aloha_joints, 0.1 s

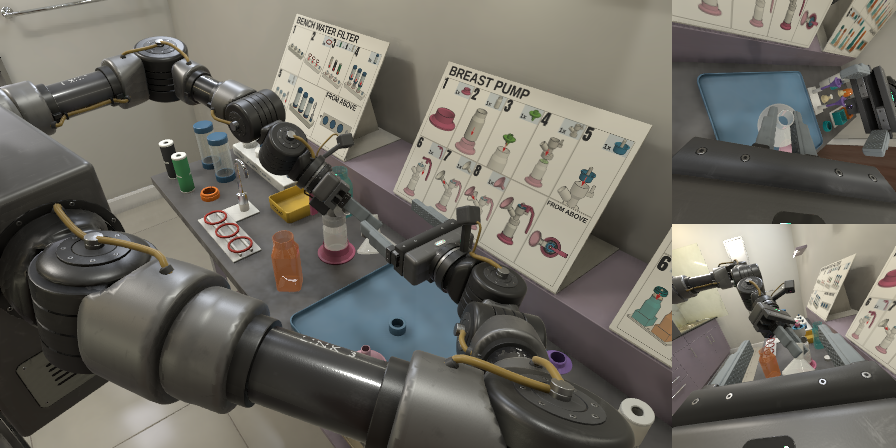R joints 76 72 -107 107 20 42 -104, 504 -261 252, 26 96 5, 97 -26 0, 91. L joints 92 4 -103 94 -25 -15 -41, 540 -190 189, 27 -76 -59, -64 -60 48, 19. Torso joints 772. Base. Camera -8 -644 710, 57 57 -59, 68 -74 -6
[1.597, 0.069, -1.795, 1.633, -0.437, -0.255, -0.722, 0.18, 1.334, 1.255, -1.871, 1.871, 0.357, 0.725, -1.820, 0.83, 0.772, 0.000, 0.000, 0.000]

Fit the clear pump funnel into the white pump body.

[1.562, 0.119, -1.734, 1.672, -0.407, -0.263, -0.627, 0.08, 1.335, 1.254, -1.871, 1.871, 0.357, 0.725, -1.820, 0.83, 0.772, 0.000, 0.000, 0.000]
